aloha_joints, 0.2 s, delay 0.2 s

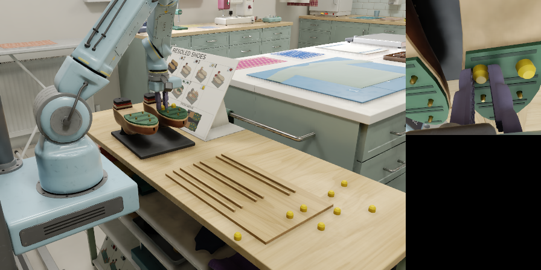R joints 9 37 51 120 -57 50 -34, 432 205 890, 0 -1 -100, 100 1 0, 15. Torso joints 480. Base. Camera -160 -842 1258, 55 75 -37, 80 -59 -1
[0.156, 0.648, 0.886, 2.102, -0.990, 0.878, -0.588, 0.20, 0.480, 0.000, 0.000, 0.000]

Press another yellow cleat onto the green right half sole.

[0.160, 0.646, 0.891, 2.099, -0.983, 0.885, -0.597, 0.41, 0.480, 0.000, 0.000, 0.000]
